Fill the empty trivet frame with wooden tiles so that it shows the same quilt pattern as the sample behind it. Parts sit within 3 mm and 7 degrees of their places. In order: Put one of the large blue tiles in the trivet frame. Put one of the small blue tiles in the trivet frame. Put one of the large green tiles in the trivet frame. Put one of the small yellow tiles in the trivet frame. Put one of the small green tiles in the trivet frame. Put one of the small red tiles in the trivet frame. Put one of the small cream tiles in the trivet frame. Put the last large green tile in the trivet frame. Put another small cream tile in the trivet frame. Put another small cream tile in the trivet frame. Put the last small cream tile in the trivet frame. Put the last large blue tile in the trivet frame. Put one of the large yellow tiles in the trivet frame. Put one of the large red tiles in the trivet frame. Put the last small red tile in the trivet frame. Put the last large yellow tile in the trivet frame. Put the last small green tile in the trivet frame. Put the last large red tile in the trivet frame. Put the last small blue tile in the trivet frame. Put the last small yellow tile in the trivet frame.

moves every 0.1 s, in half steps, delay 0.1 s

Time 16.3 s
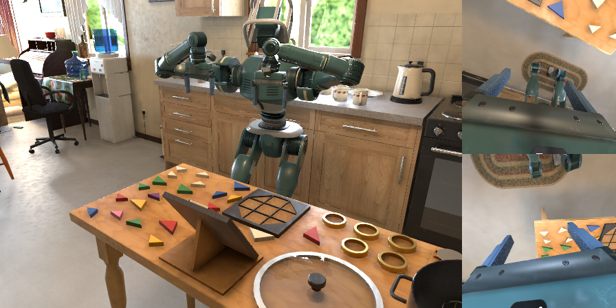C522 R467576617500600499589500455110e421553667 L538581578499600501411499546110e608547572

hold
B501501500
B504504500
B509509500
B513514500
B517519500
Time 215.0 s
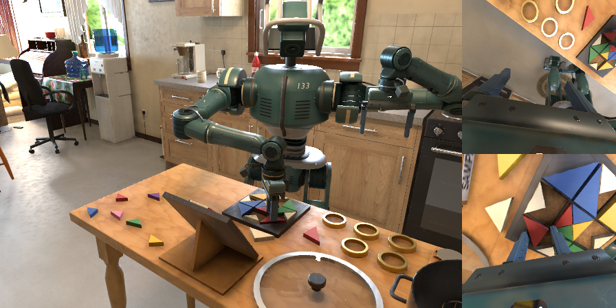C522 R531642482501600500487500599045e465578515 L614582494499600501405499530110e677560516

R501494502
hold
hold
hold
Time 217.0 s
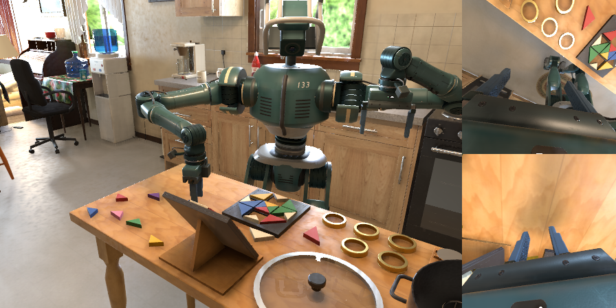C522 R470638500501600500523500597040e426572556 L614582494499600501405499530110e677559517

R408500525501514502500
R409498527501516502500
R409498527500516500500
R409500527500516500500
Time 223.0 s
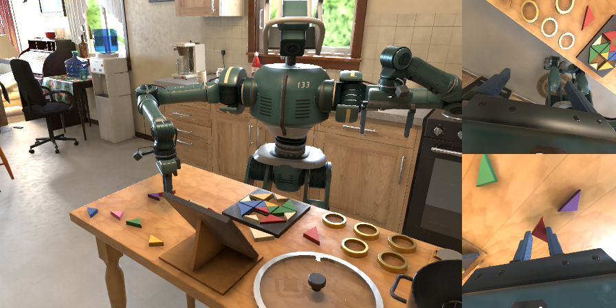C522 R449637508501600500458500591028e421570577 L614582494499600501405499530110e677559517

R558500487500462500500
R556500488500464500500
R556500488500464500500
R558500487499462498500e511498455
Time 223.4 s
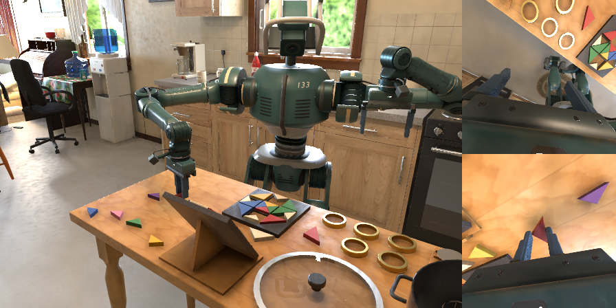C522 R461637505500600501434500575028e422571569 L614582494499600501405499530110e677559517

R558500487499462498500
R556500485500464500500
R558500487502464499500
R558502487502462499500
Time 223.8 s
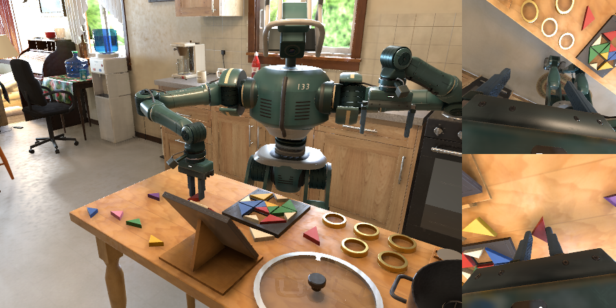C522 R473638501500600500415500553028e425571559 L614582494499600500405499530110e677560516

R558502487500462500500
R556500488500464500500
R557498490500464500500
R559498488499462498500
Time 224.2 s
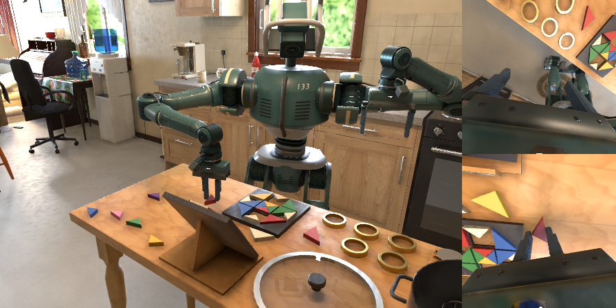C522 R486638498500600501404500528028e430572548 L614582494499600500405499530110e677560516

R559498485499462498500
R556500485500464500500
R555500487500464500500
R556498488500462500500
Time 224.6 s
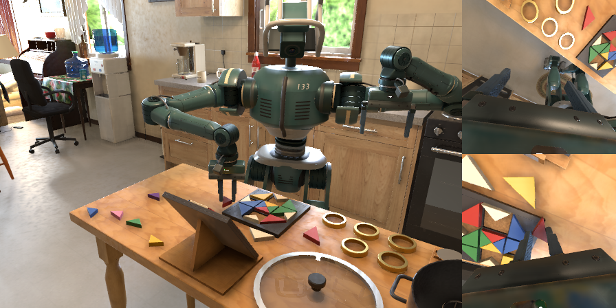C522 R498637495500600501400500500028e436573538 L614582494499600501405499530110e677560516

R559498488500462500500
R559500488500462500500e542494457
R559500488499462498500
R556500488499464498500
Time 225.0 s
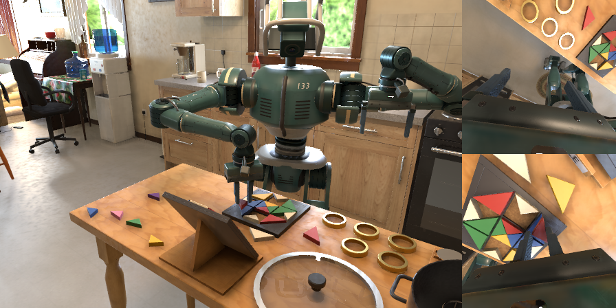C522 R511637492499600501404500471028e445573529 L614582494499600501405499530110e677560516

R555500487500464500500
R555500487500462500500
R556500488500462500500
R556500488500464500500
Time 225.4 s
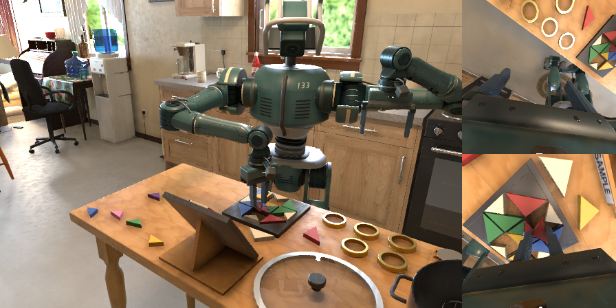C522 R523637489499600501416500445028e454573521 L614582494499600501405499530110e677559517

R552498486499466498500
R532498491499478498500
hold
hold
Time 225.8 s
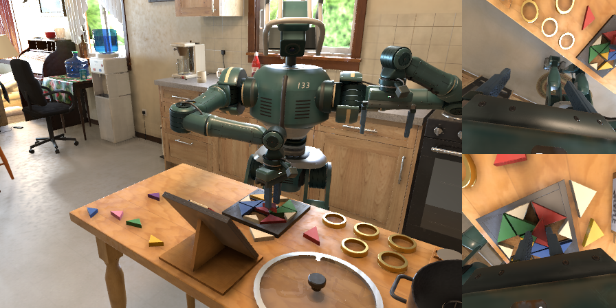C522 R532637487499600501429500430028e463573516 L614582494499600501405499530110e677559517

hold
R517502495500490500500
R533506492500478500500
R534510494500478500500
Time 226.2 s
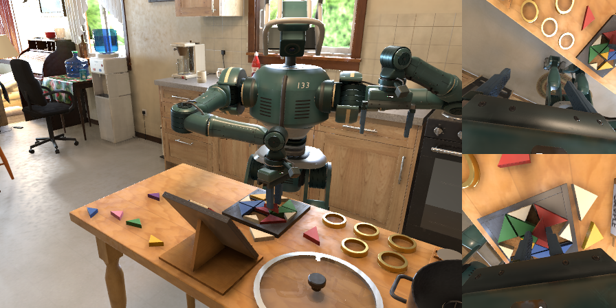C522 R535637486500600500433500426028e464573515 L614582494499600500405499530110e677559517

R523512496500486500500
R511512498
R504510499500498500500
R502508499
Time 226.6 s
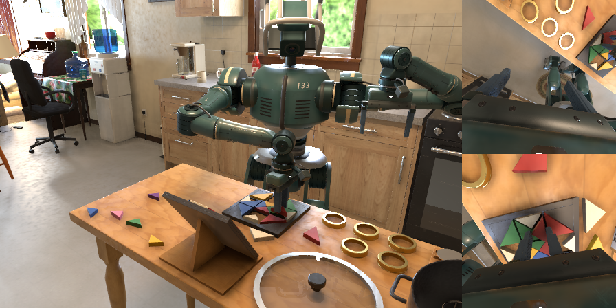C522 R539640485499600501440500420028e469575513 L614582494499600501405499530110e677559517

R500506497
hold
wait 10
R501502502
R503504503
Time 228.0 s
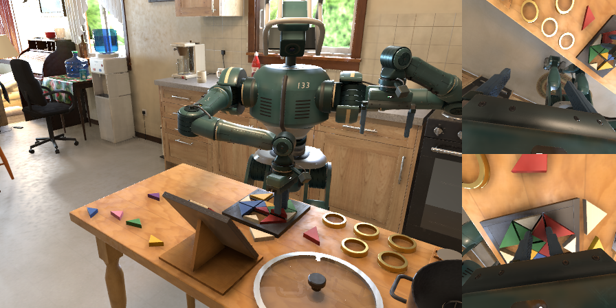C522 R539641485499600501440500420028e470575513 L614582494499600501405499530110e677559517

R503506503
R501508502
R500510500
R498512501
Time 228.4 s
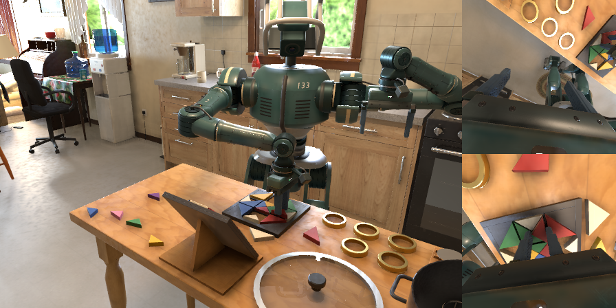C522 R539642485499600501440500420028e470576513 L614582494499600501405499530110e677559517

R498510501
R500506500
R500504500
hold
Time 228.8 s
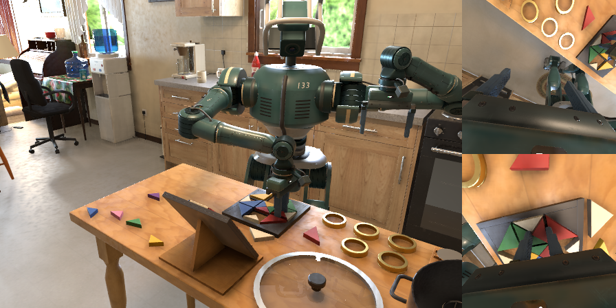C522 R539644485499600501440500420028e470577513 L614582494499600501405499530110e677559517

hold
hold
R500500500
hold
hold
hold
hold
R500500500500500500503
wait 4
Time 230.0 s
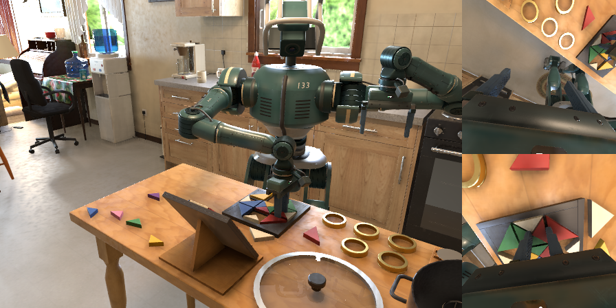C522 R539644485499600501440500420028e470577513 L614582494499600501405499530110e677559517

hold
R500498500
R500494500
R500490500
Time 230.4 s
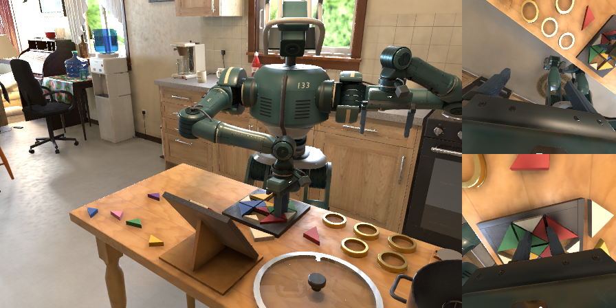C522 R539644485499600501440500420031e470577513 L614582494499600501405499530110e677559517

R499486498
R499486498
R500490500
hold
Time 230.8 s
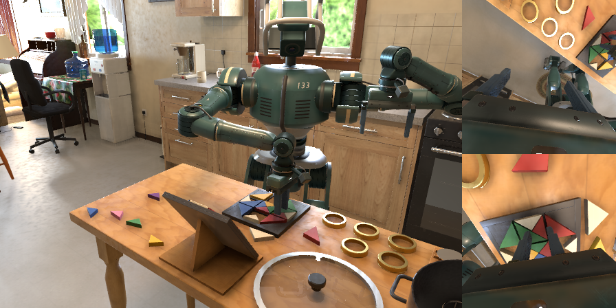C522 R539641485499600500440500420031e470576513 L614582494499600501405499530110e677559517

R500498500
hold
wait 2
R485494498500504500517
R467488492500508500500
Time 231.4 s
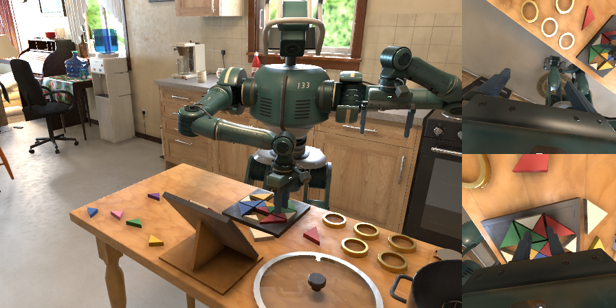C522 R539641485499600501440500420032e470575513 L614582494499600501405499530110e677559517

R446486484500514500500
R431490478500518500500
R424494477500522500500
R424498477500522500500
